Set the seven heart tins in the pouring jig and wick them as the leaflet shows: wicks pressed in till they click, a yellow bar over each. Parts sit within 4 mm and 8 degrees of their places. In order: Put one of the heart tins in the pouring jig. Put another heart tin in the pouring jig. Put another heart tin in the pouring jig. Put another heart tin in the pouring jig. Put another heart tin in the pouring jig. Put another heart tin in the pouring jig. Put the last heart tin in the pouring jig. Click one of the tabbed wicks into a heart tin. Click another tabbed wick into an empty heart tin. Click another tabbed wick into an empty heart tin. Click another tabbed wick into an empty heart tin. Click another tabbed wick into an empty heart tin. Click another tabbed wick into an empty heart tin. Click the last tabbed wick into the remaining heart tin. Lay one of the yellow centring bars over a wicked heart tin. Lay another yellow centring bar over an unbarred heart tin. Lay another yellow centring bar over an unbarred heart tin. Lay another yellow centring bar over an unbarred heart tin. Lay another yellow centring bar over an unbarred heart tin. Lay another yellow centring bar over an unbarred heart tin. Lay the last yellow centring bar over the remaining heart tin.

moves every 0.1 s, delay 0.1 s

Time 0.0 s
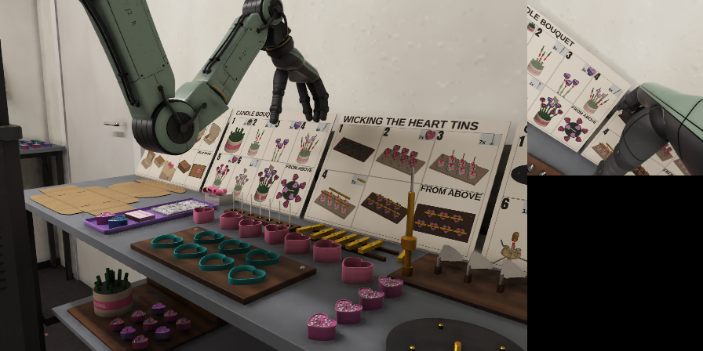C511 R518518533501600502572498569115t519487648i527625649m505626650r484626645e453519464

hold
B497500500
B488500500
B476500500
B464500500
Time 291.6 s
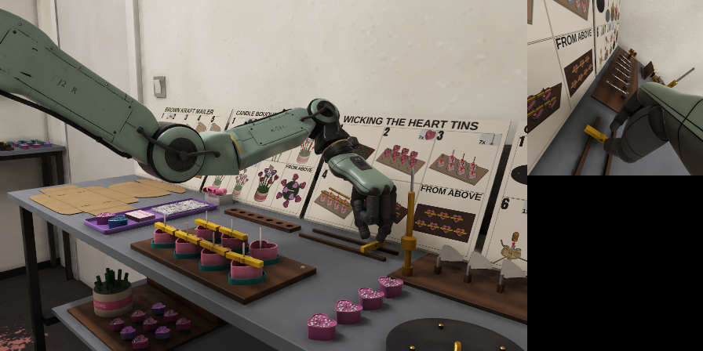C511 R554572471506600494561492422005t519539649i521574650m508553589r487549579e457529448

R500501500e499491500
Re499488499
Re499485499
Re499483499
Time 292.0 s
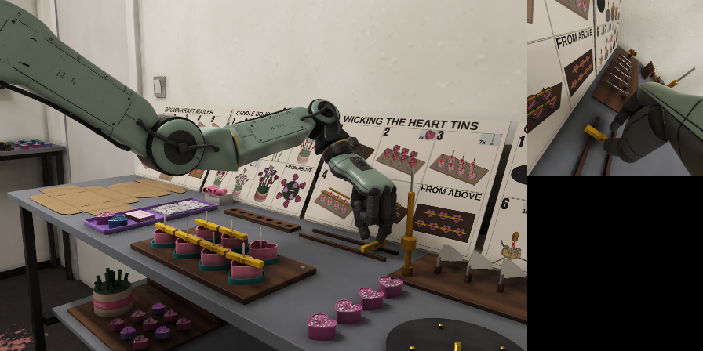C511 R554573471506600494561492422005t519539649i521574650m508553589r487549579e457525448

Re499482500
Re500482500
R500499500e500483500
Re500486500
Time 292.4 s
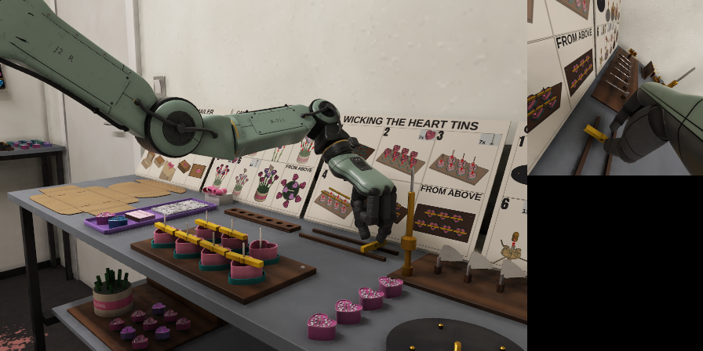C511 R554573471506600494561492422005t519539649i521574650m508553589r487549579e457517448

Re500489500
hold
R500499500
hold
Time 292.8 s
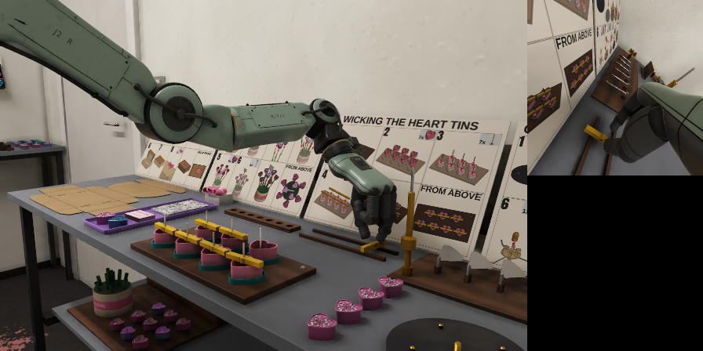C511 R554572471506600494561492422005t519539649i521574650m508553589r487549579e457512448

hold
hold
R500498500500497500500
R500497500500494500500
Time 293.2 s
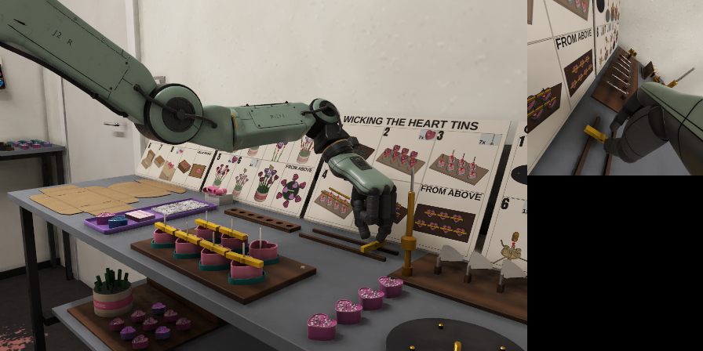C511 R554572471506600494562492422005t519539649i521574650m508553589r487549579e457512448

R500496500500492500500
R500495500500490501500t500498500i499501500
R500495501500487501500t500495500i499505500
R501497501500484500500t500491500i499508500
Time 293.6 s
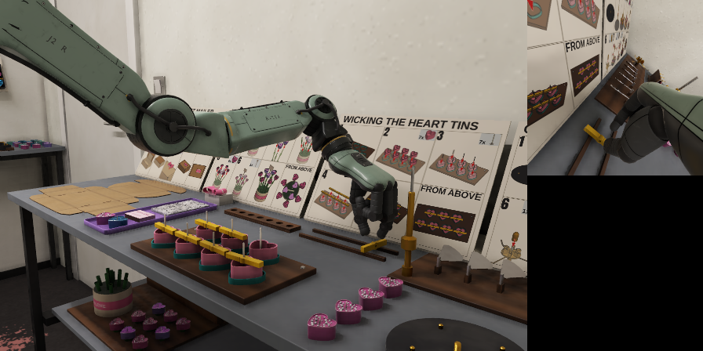C511 R554570471506600495572492431006t519538649i521574650m508553589r487549579e454517446

R501497501500483500500t500489500i499511500
R501498501500483500500t500489500i499511500
R501499500500483500500t500489500i499511500
R501500500500483501500t500489500i499511500
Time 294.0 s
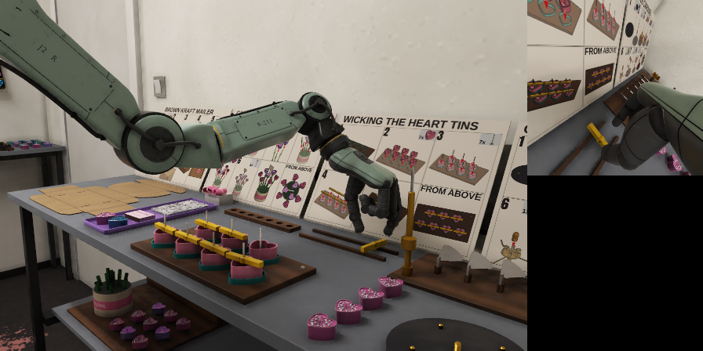C511 R555569472507600496588492452025t519526649i520587650m508553589r487549579e450523441

R501500501501483501500t501488500i500511500
R500500501501483501500t500488500i500511500
R500500500501483500500t500488500i500511500
R500501500500483500500t500490500i500510500
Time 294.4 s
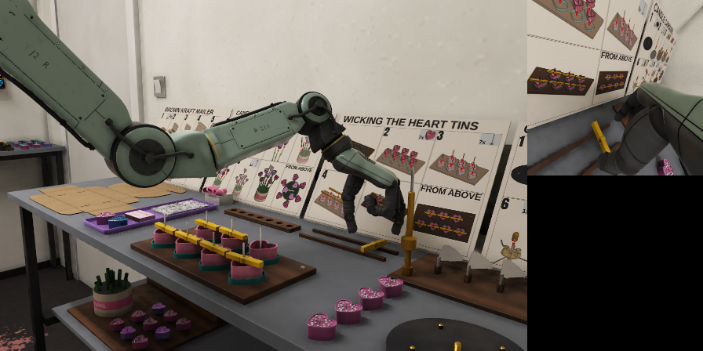C511 R555569472506600498597494477046t519512649i519601650m508553589r487549579e448528436

R500500500500483500500
R501500501501484501500
R500501501501484501500
R501499501501483500500
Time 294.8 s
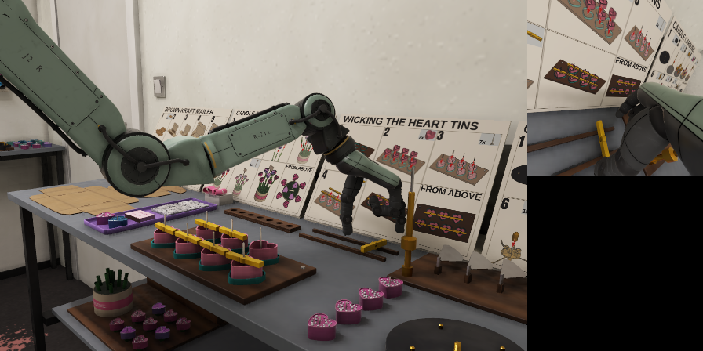C511 R556570473506600500600495502058t520504649i519609650m508553589r487549579e446530431

R501499500500483500500
R501500500500483501500
R501500500501483501500
R501500500501483501500
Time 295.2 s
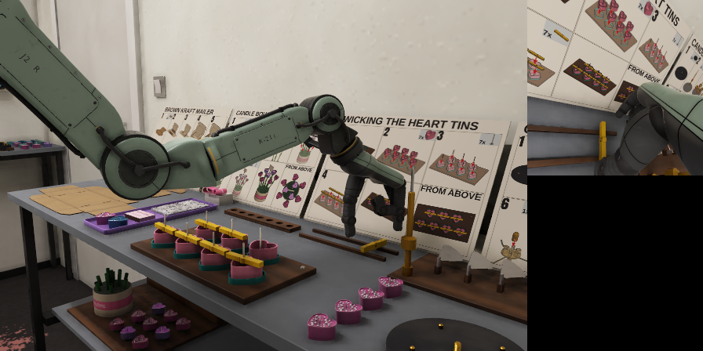C511 R556569474505600501596495529058t519503649i519609650m508553589r487549579e447531428

R501501500500484501500
R501502500500486501500
R501503500501488501500
R501505501501489500500
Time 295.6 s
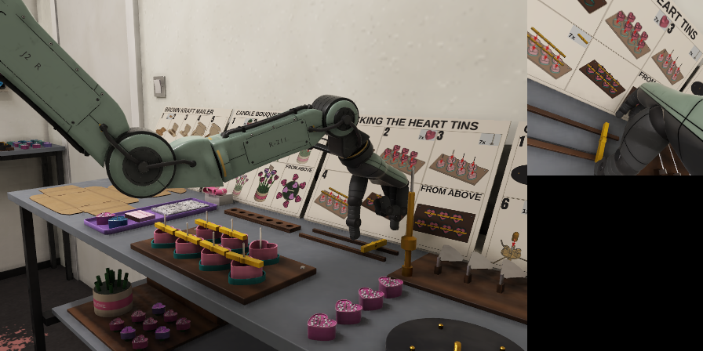C511 R556570474503600502587496550058t519503649i519609650m508553589r487549579e450529425

R501505501500491500500
R500504500500493500500
R499502500501495500500
R499502500501497501500
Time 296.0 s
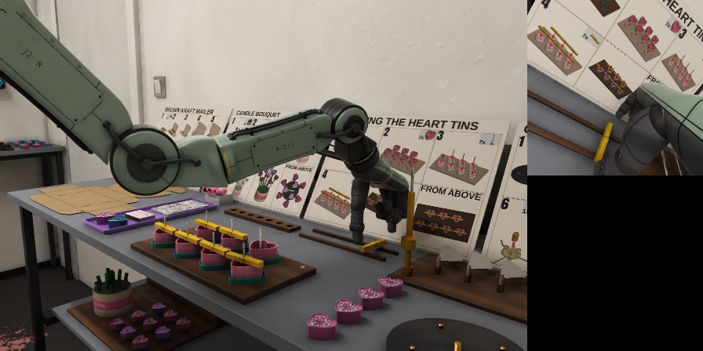C511 R557572474503600502579496561058t519503649i519609650m508553589r487549579e453528424

hold
hold
hold
R500504500
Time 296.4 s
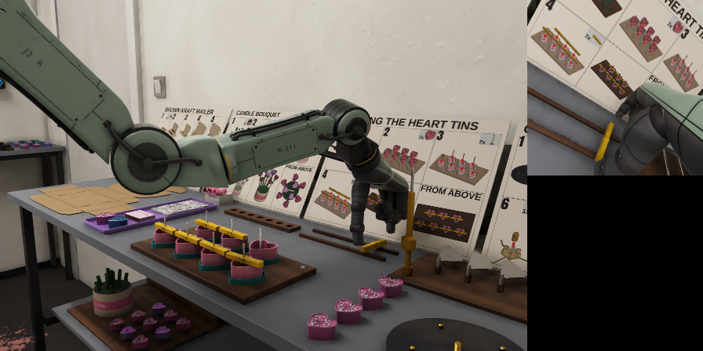C511 R556572474502600503578496562058t519503649i519609650m508553589r487549579e453528424

R500508500499499500500
R500510500
R500509500
R500508500
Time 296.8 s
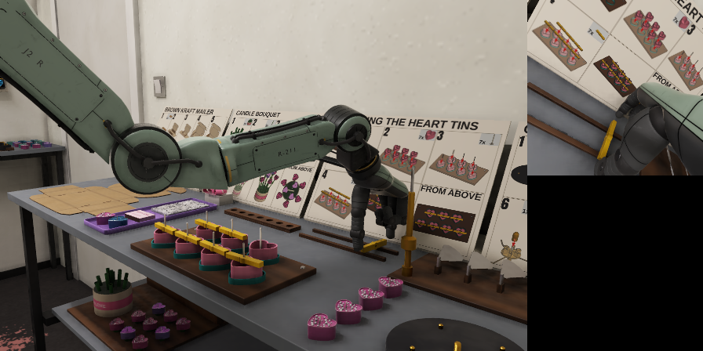C511 R557576474502600502578497563058t519503649i519609650m508553589r487549579e453527424

R500506501
R499503501
hold
R500500500
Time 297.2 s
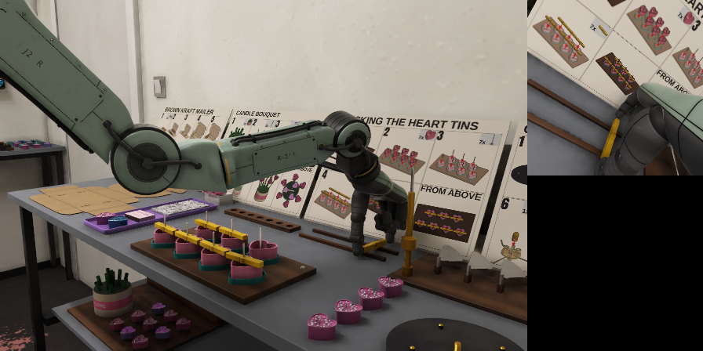C511 R556578475502600502578497563058t519503649i519609650m508553589r487549579e453528424

hold
Rt500501500
Rt500505500i500497500
hold
Rt500504500
Rt500504500i500497500
Rt500504500i500497500
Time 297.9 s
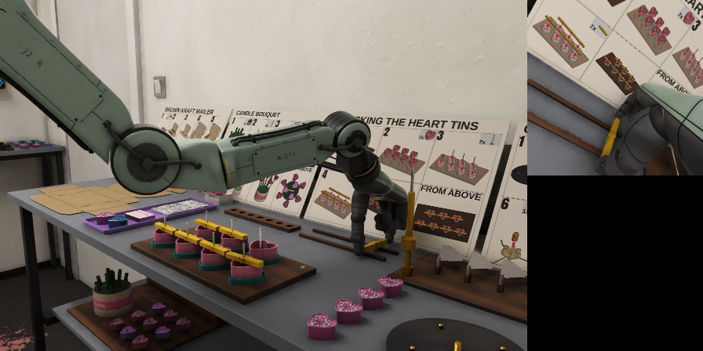C511 R556578475502600502578497563052t520508649i520606650m508553589r487549579e453528424

Rt500504500i500497500
Rt500504500i500497500
Rt500501500i500499500
Rt500505500i500495500m500500498r500500498
Rt500508500i500492500m500500496r500500496
hold
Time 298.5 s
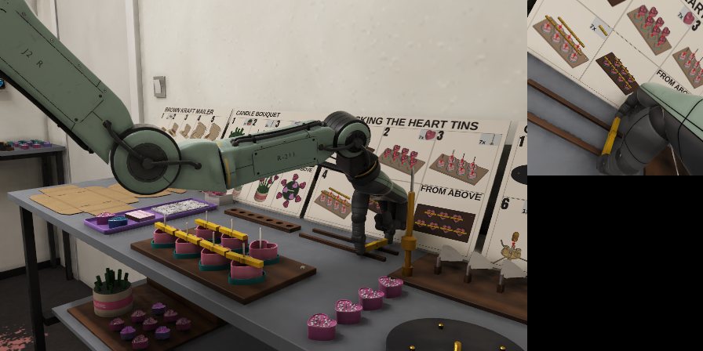C511 R556578475502600502578497563047t520511649i519603650m508553588r487549578e453528424

Rt501509500i501491500m500500496r500500496
Rm500500496r500500497
Rm500500496r500500497
Rt500509499m500500496r500501497
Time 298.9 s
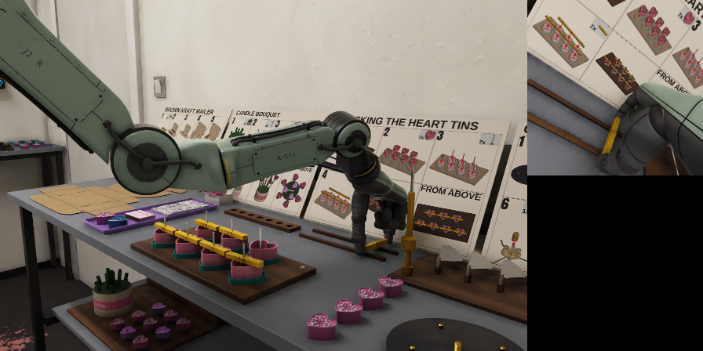C511 R556578475502600502578497563047t520512649i520603650m508553583r487549574e453528424

hold
R499498500500499499500m500500496r500501497
R499497500498499498500
R499498500496500496500m500501497r500501497
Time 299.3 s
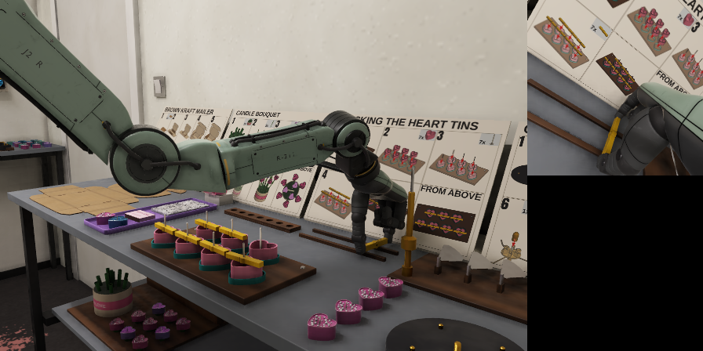C511 R556577474503600502577496563046t520512649i520603650m508553579r487550570e453528424

R499499502493500494500
R499500503490500492500
R498500503488500490500m500500499r499501499
R497501503487500490500
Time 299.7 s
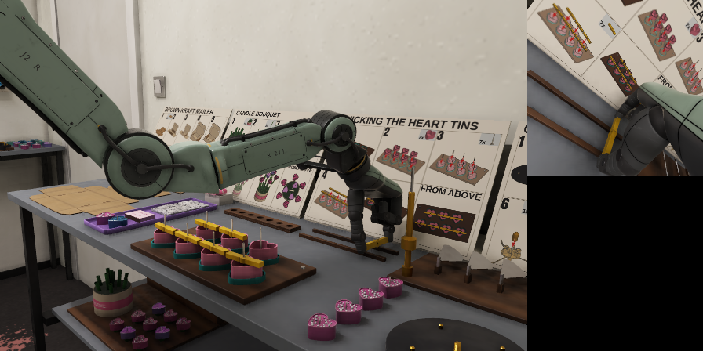C511 R556577475513599490577496564047t519512648i520603650m508554577r487551568e450530426

R497500503487500489500
R498500503486500489500
R498502503486500489500
R498502503487500489500
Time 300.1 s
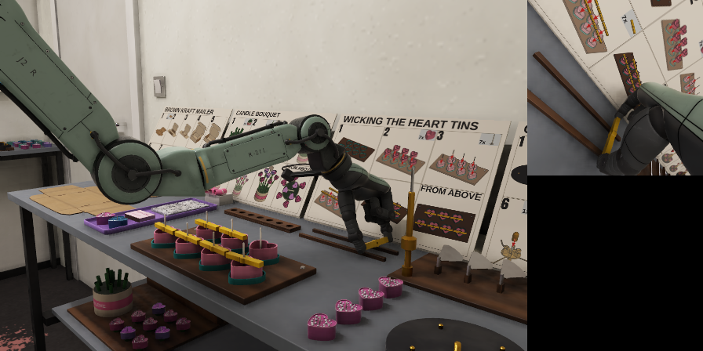C511 R556577475529591471576497565047t519512648i520603650m508554576r486552567e443533430

R497503502487500489500
R497502502486500489500
R497502502487500489500
R497503502488500489500
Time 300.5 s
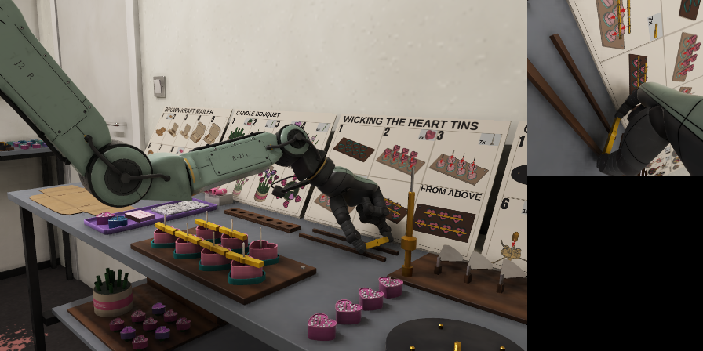C511 R555577476543578454576497565047t519512648i520603650m508554576r486552567e438535433

R498503502488500490500
R499503501489500492500
R499502501492500493500
R499502500494500494500
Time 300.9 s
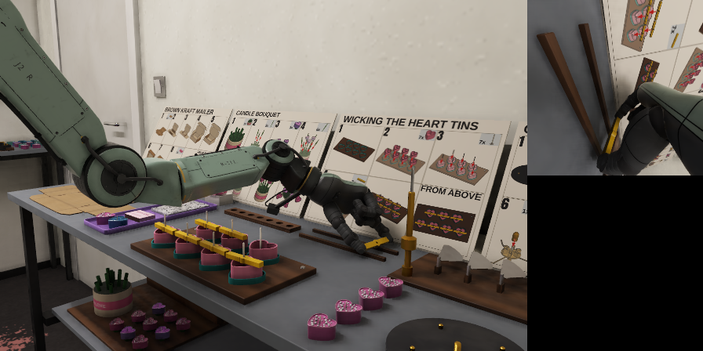C511 R555578476552563442576498565047t519512648i520603650m508554576r486552567e435536436

R499502500496500496500
R500501500497500498500
R501501500
hold
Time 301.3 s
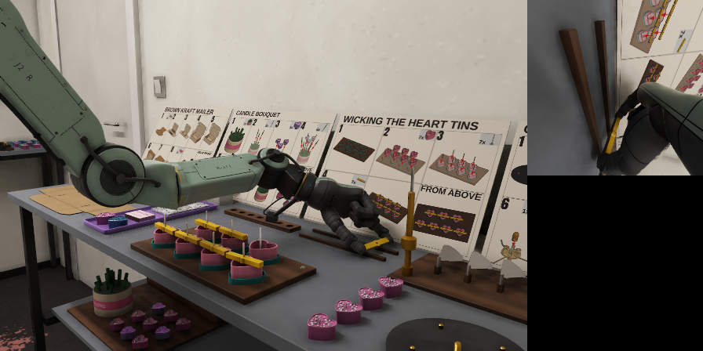C511 R555578476555556439575497566047t519512648i520603650m508554576r486552567e434536437

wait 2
Rt500504500i500496500
Rt500501500i500499500
Rt500499500i500501500
hold
Rt500499500i500501500
Rt500499500i500501500
Rt500494500i500505500m500500501r500500501
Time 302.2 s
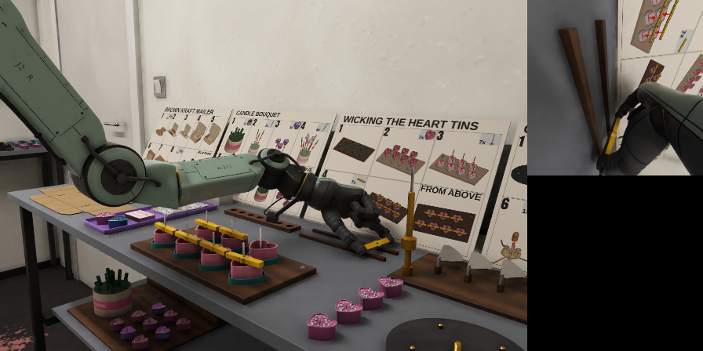C511 R555578476555556439575497566049t519511648i520604650m508554576r486552567e434536437

Rt500493500m500499506r500498505
Rt500495500m500500507r501497508
Ri500500499m500500507r501497508
Ri500499500m500500507r500499507
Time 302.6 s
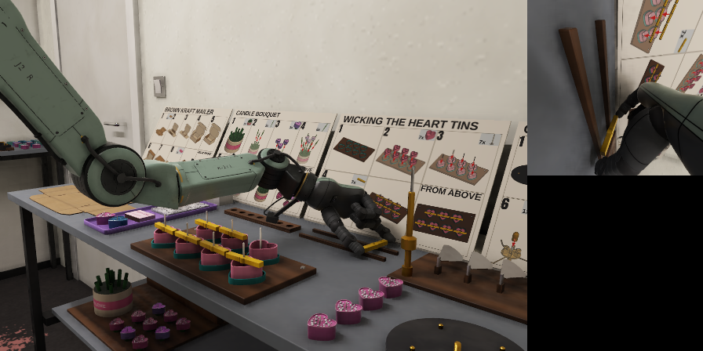C511 R555578476555556439575497566057t519505649i519609650m508553581r486550572e434536437

Rm500499506
Rm500499505r500500503
Ri500499500
Rm500500501
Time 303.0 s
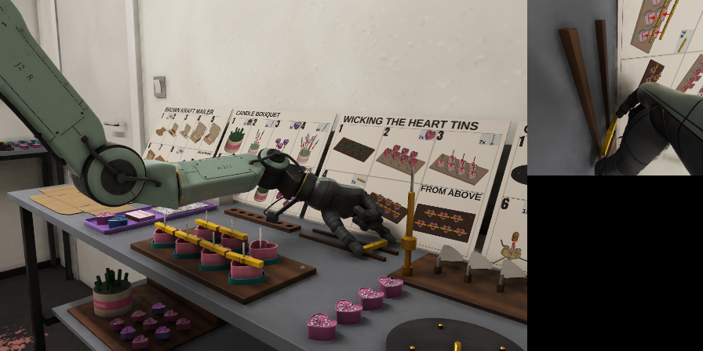C511 R555578476555556439575497566057t519504649i520608650m508552589r486548579e434536437

R500497500501501500500
R500493500502503500500
R500488501504505499500t500504500i500497500
R500483502506507499500t500508500i500493500
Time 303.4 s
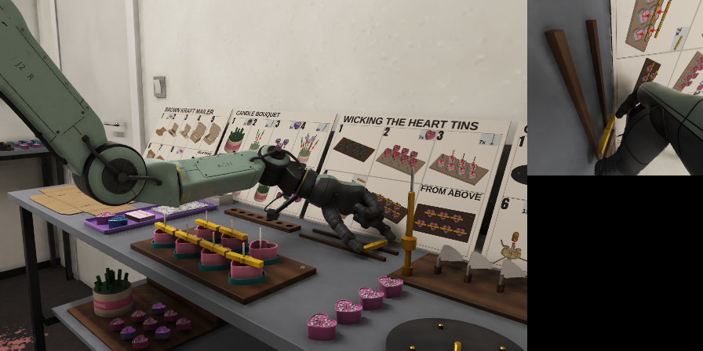C511 R555576476554558438577496563056t519504649i520607650m508552589r487548579e434536437

R500484502507509499500t500511500i500490500
R500490501508512499500t500511500i500489500
R500495500509514499500t500511500i500489500
R501495500510514498500t500510500i500489500
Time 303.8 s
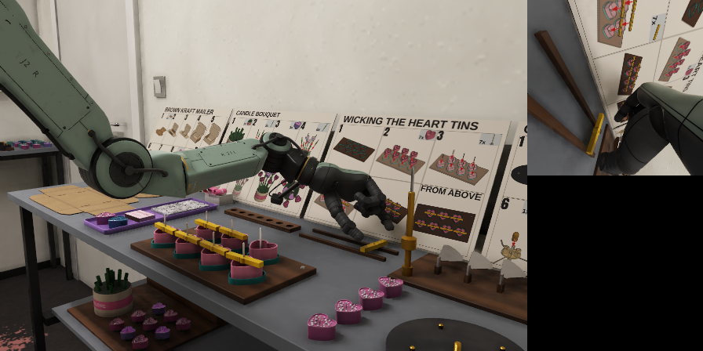C511 R555571476545564438586488549039t519516649i520596650m508552589r487548579e436533440

R501496499511514498500t500509500i500489500
R501496498511514499500t500509500i501489500
R501495498510514499500t500509500i501489500
R501495498510514498500t500509500i501489500
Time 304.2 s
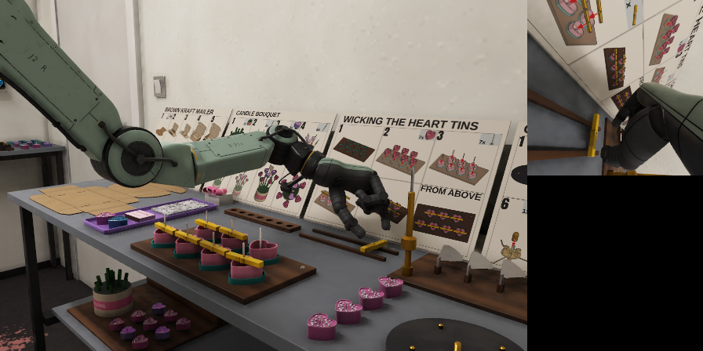C511 R555569475533573441594479527021t519527649i520582650m508552589r487548579e440529444

R501496499510514498500t500510500i500495500
R501496498511514499500t500499500
R501496498511514499500t501503499i501495499m500500499r500500499
R500498498510514499500t500501500i500498500m500501500r500500501
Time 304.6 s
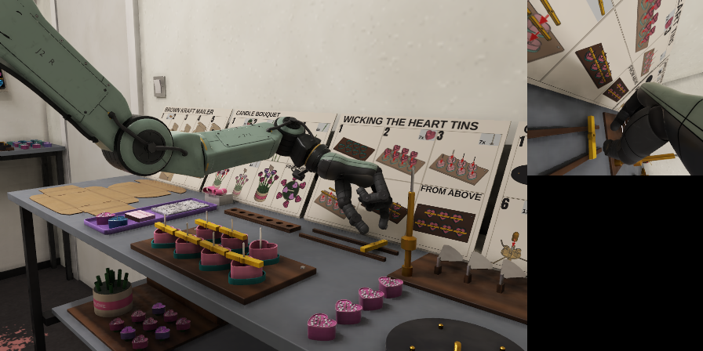C511 R555568474523582448597474502010t519534649i521575650m508552589r487548579e444525446

R500498499510514499500t500504500
R500498498510514498500t500503500m500500501r500500501
R501499498511514498500i500497499m500499500r500500499
R500500498511514499500t500501500i500501500r500500499
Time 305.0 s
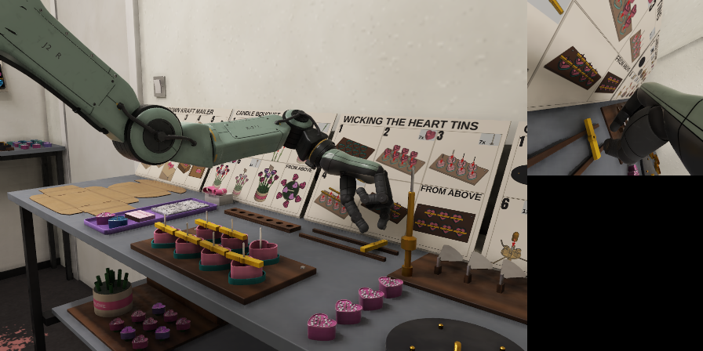C511 R554568473515589457594473478006t520538648i521573650m508553590r487548580e448521449

R501500498510514499500t500501500i500501500
R500501498510514499500
R500503498511514499500
R500504498511514498500m500501500
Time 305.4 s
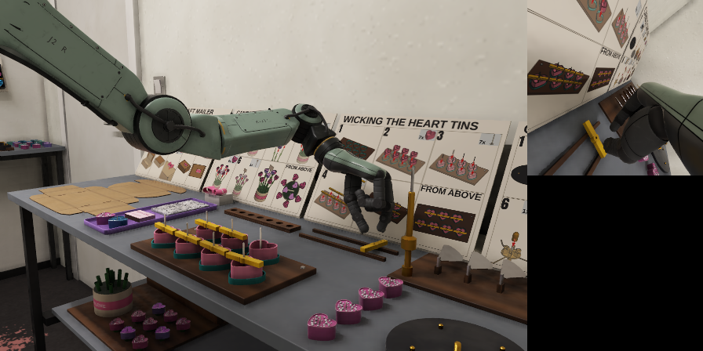C511 R554569473509595470586477454005t520539648i521573650m508552589r487548579e452517450

R500504497510514499500
R500504497509513499500
R500504498509512499500
R499505498508510499500
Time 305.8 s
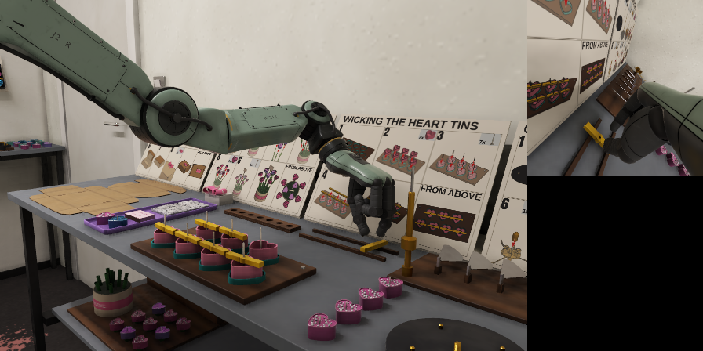C511 R554571472507598483574484434005t520539648i521573650m508553589r487548579e455513450

R500504499506508499500
R500503499505507499500
R500501499504505500500
R500501499503504500500
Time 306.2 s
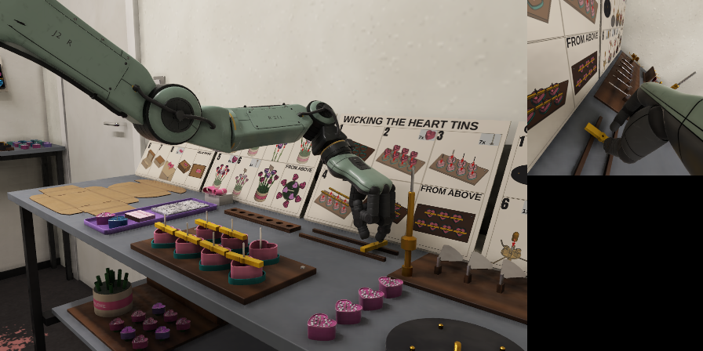C511 R554573472507599492565489424005t520539648i521573650m508553589r487548579e456512449

hold
hold
hold
R500501500
R500504499
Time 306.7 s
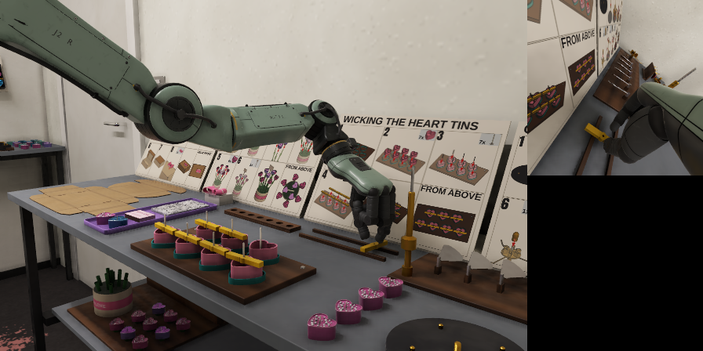C511 R554573472506600494563491423005t520539648i521573650m508553589r487548579e457512449

R500505498500501500500
R500505499
R501505500
R500505500
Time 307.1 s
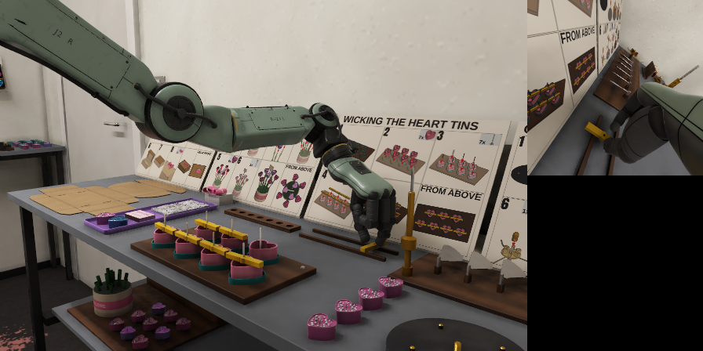C511 R554575471506600494562491422005t520539648i521573650m508553589r487548579e457511449

R500505500
R499506500
hold
hold
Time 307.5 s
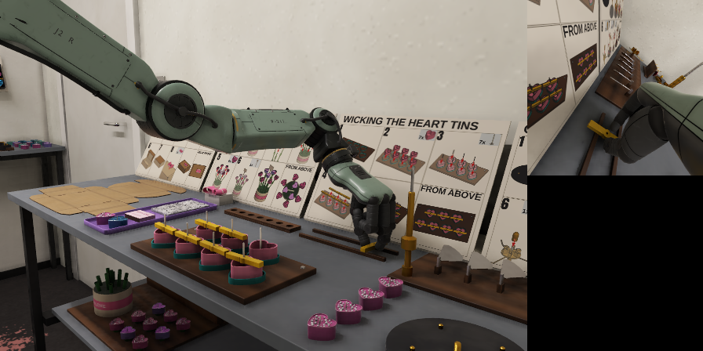C511 R554577471506600493562491422005t520539648i521573650m508553589r487548579e458511449

hold
Rt499502500i500498500
R500500501t499504500i500496500
Rt500504500
Rt500504500i500495500
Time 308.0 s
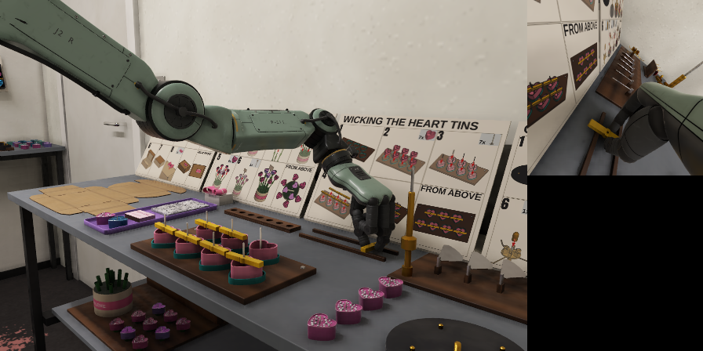C511 R554578471506600494562491422003t519540648i521572650m508553589r487548579e458511449

Rt501500500i500499500
Rt501504498i501495498m500500499r500500499
Rt501508498i501492497m500500496r500500496
R500496500
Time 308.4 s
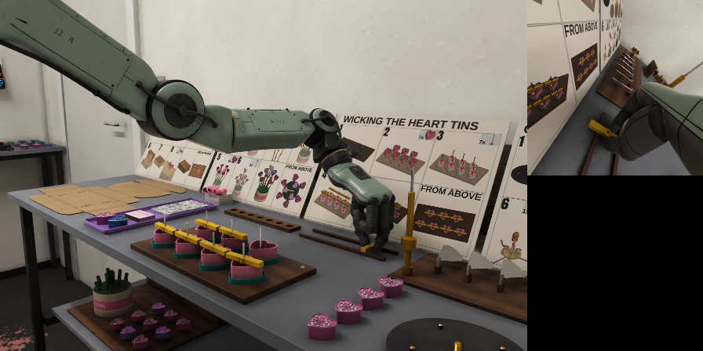C511 R554577472506600494562491422001t520541649i521570650m508553589r487548579e458511449

R500492500t500508498i501493498m500500496r500500496
R500486500i501492498m500500496r500500497
R499482500m500500496r500500497
R496478499t501508498m500500496r500501497
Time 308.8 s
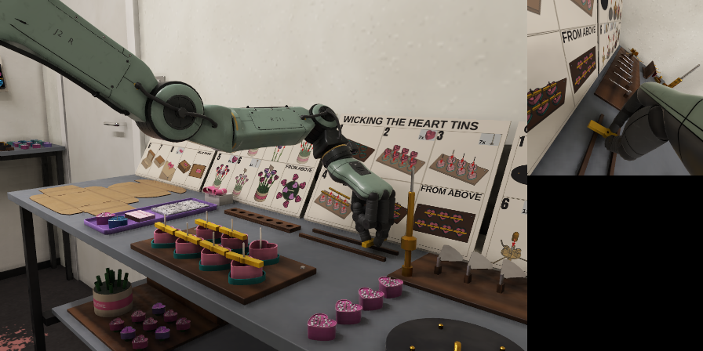C511 R554574472506600494562491422000t519543648i521569650m508553584r487548574e457511449

R493477497500499500500m500500496r500501497
R491483496500493500500
R489490496500486500500m500500497r500501497
R485493494500484500500m500500497
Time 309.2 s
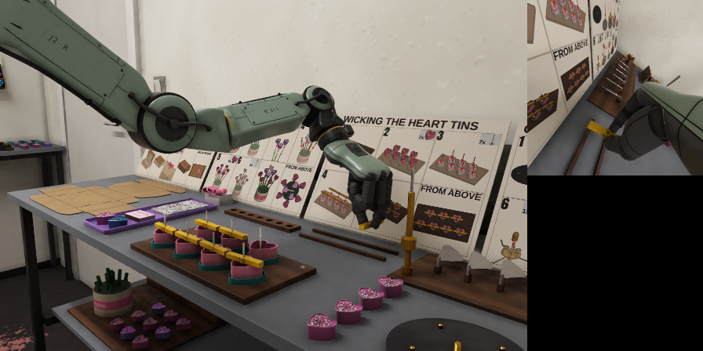C511 R551565471507600494565491425000t519543648i522569650m508553579r487549571e453517446

R483493492500483500500
R481494491500483501500m500501498r500502499
R481494491499483501500
R481494492499483500500
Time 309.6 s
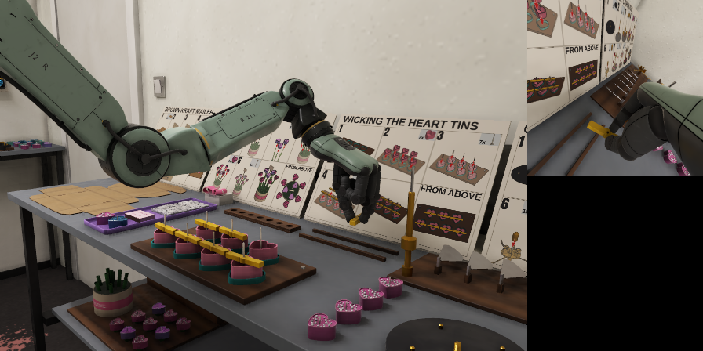C511 R544562468508600496582491444000t519543649i522569650m508554576r487550568e443530438

R481494492500483500500
R482494492500483500500
R482494491500482500500
R482495491500482501500
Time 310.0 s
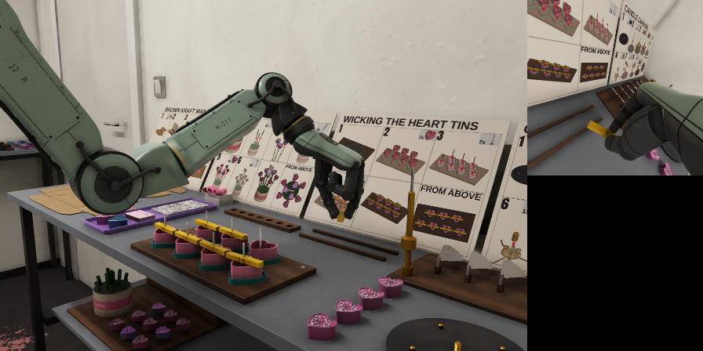C511 R536559464509600498594490468000t519543649i522569650m508554576r487552568e434538430

R480497492500483501500
R480497492500483500500
R480497493500483500500
R479497493500483501500
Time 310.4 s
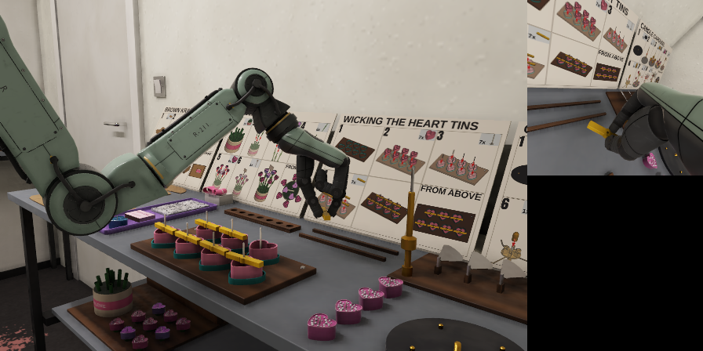C511 R528557461510600500599490494000t519543649i522569650m508554576r487552568e426544423

R478499492500483501500
R478500493501483500500
R478500495501483500500
R478500495500483501500
